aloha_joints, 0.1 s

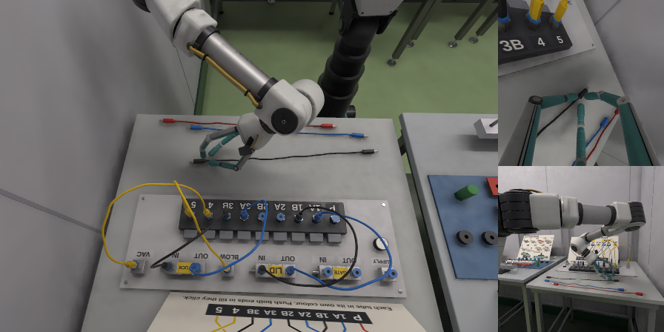R joints 95 65 -109 114 -127 108 18, 433 -482 30, 2 -72 -70, -86 -37 36, 16, tips 0 -14 200, 13 7 199, -12 7 200. Torso joints 311. Base. Camera 762 -381 654, -43 0 -90, 3 100 -1
[1.662, 1.132, -1.906, 1.984, -2.221, 1.893, 0.315, 0.09, 0.000, -0.014, 0.200, 0.013, 0.007, 0.199, -0.012, 0.007, 0.200, 0.311, 0.000, 0.000, 0.000]

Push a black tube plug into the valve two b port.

[1.658, 1.130, -1.907, 1.982, -2.223, 1.890, 0.318, 0.09, 0.000, -0.014, 0.200, 0.013, 0.007, 0.200, -0.012, 0.007, 0.200, 0.311, 0.000, 0.000, 0.000]
